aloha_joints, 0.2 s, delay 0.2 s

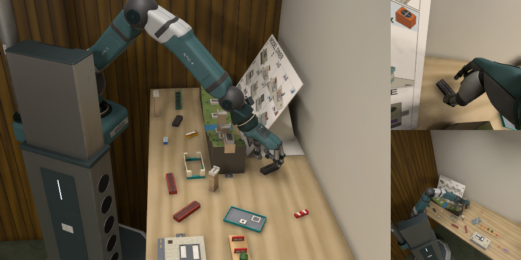R joints 89 33 102 7 19, 95 -620 46, 19 -5 -98, -24 -97 1, 33, tips 15 13 125, 15 80 126, 7 43 74. Torso joints 581. Base. Camera -1026 -845 867, 78 33 -54, 39 -92 1
[1.555, 0.575, 1.773, 0.117, 0.323, 0.35, 0.015, 0.013, 0.125, 0.015, 0.080, 0.126, 0.007, 0.043, 0.074, 0.581, 0.000, 0.000, 0.000]

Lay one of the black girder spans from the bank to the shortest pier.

[1.547, 0.633, 1.755, 0.076, 0.329, 0.30, 0.015, 0.014, 0.125, 0.015, 0.079, 0.126, 0.006, 0.043, 0.074, 0.581, 0.000, 0.000, 0.000]
